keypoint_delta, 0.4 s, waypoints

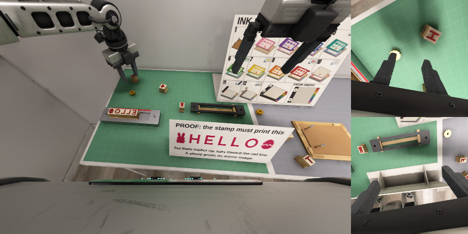R 202 174 241, 0 100 0, 100 0 0, 110. L -196 342 413, -1 100 -1, 66 1 75, 46. Base. Head 0 59. Camera 419, 0 86 52, 100 0 0

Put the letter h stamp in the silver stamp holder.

R500500500 L489511549509500491491500510 B500500500
